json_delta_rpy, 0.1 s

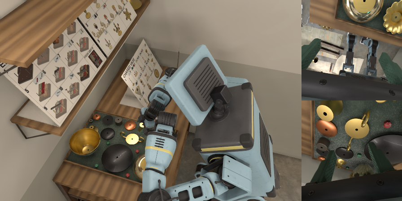R 508 -27 151, 44 -1 -90, -50 83 -25, 60. L 326 164 290, 0 0 -100, 0 -100 0, 110. Base. Camera 225 755 1274, 18 -65 -74, -97 -26 -1

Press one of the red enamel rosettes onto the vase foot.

{"right": {"position": {"x": -0.1, "y": 8.9, "z": -2.8}, "rotation": {"roll": 1.5, "pitch": -0.1, "yaw": -2.6}, "grip": 0.50}}
